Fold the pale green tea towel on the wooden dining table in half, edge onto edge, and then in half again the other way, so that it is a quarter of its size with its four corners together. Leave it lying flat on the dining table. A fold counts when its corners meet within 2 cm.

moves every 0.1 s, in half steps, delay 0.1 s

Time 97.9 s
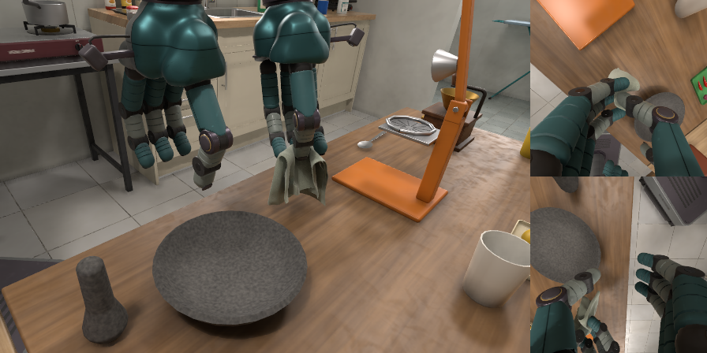C531 R470571375500600501429500571078t500445732i537552735m500551734r463552735e391424319 L520569393518597483512480403000t500511728i537509728m500485738r463505728e401443423

L505498493492484499500
L505496493491484497500
L505496493491482497500
L505496493492482499500
L505496495492484499500
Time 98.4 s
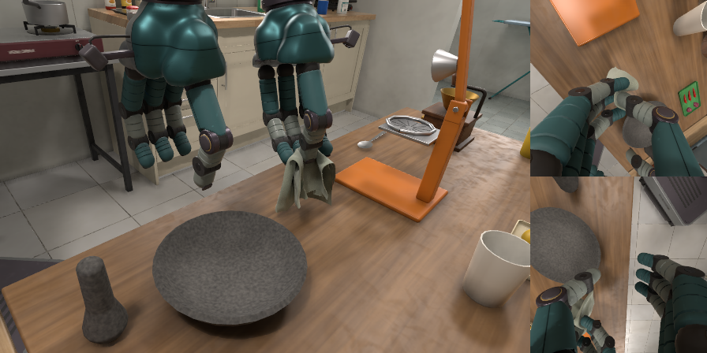C531 R470571375500600501429500571078t500445732i537552735m500551734r463552735e391424319 L522570390522595478530472409000t500511728i537509728m500484738r463505728e401442423

L503496495490484500500
L501496496490484500500
L503494495490482498500
L501496496490482500500
L501496496490484500500
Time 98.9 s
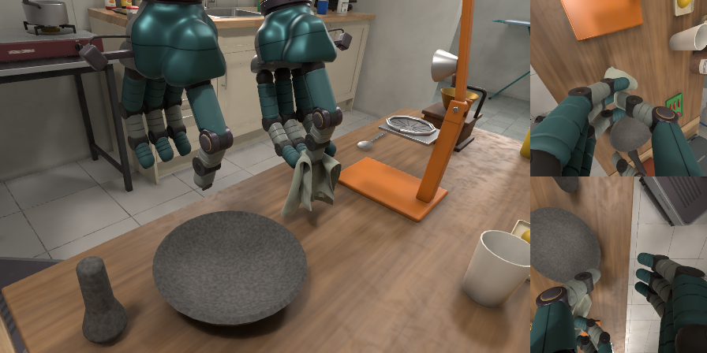C531 R470571375500600501429500571078t500445732i537552735m500551734r463552735e391424319 L524570389526593474543465417000t500511728i537509728m500484738r463505728e400440425

L502498498492484499500
L502496498490484500500
L500496498490484502500
L498496500490484502500
L498496500490484500500
